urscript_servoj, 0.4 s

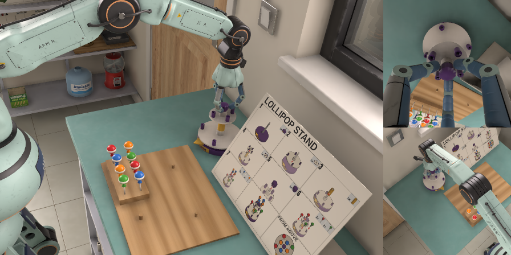R joints 1 59 51 0 66 85, 674 -13 151, 0 0 -100, 7 -100 0, 30, tips 0 -23 145, 21 8 145, -18 14 145. Torso joints 320. Base. Camera 114 -968 911, 34 71 -61, 92 -38 6
servoj([0.0184, 1.0218, 0.8919, -0.0020, 1.1596, 1.4787])
rq_move(201)
set_thumb([0.000, -0.023, 0.145])
set_index([0.021, 0.008, 0.145])
set_middle([-0.018, 0.014, 0.145])
set_torso([0.320])
set_base([0.000, 0.000, 0.0000])

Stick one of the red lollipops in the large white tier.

servoj([0.0186, 1.0113, 0.8900, -0.0018, 1.1718, 1.4796])
rq_move(183)
set_thumb([0.000, -0.027, 0.146])
set_index([0.024, 0.013, 0.146])
set_middle([-0.024, 0.014, 0.146])
set_base([0.000, 0.000, -0.0003])
